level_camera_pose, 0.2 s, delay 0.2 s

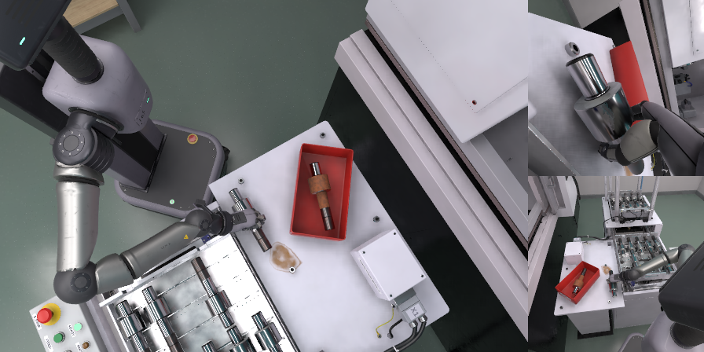R -32 1104 107, 29 93 -23, 89 -17 42, 23, tips 12 19 104, 20 55 105, 5 55 105, -8 34 55. Camera 1120, 0 98 22, 100 0 0
R492776277529593477589483542023t500500500i500500500m500500500r500500500

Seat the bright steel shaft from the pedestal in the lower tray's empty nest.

R492776277529593477589482542013t501506500i500492500m500498499
